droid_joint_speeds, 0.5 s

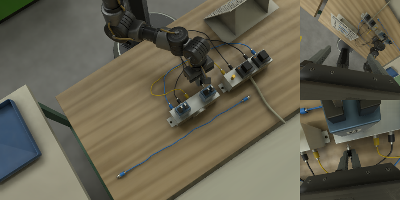R joints 2 9 -7 102 17 -91 19, 464 -322 42, 23 -12 -97, -47 -88 0, 12. L joints 148 -3 -122 93 -49 56 -169, 457 1 571, 0 0 -100, 0 -100 0, 110. Torso joints 940. Base. Camera 535 -691 1111, -19 18 -96, 87 48 -8

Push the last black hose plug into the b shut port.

[0.02, -0.01, 0.03, -0.03, -0.01, 0.01, -0.02, 1.00, 0.00, 0.00, 0.00, 0.00, 0.00, 0.00, 0.00, 0.00, 0.000, 0.000, 0.000, 0.000]
